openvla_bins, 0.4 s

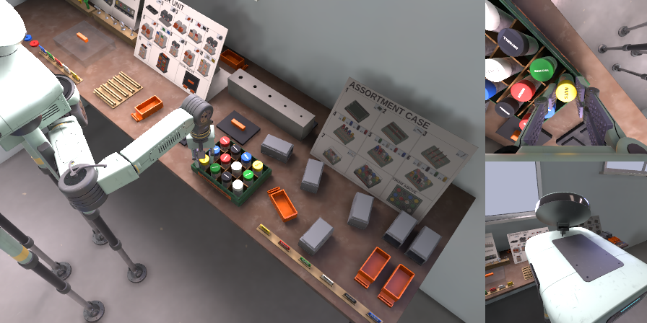R -128 -9 1302, 0 56 83, -100 5 -4, 32. Base. Camera 1143, 0 -56 -83

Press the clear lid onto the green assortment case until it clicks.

128 128 128 128 128 128 90 128 128 128
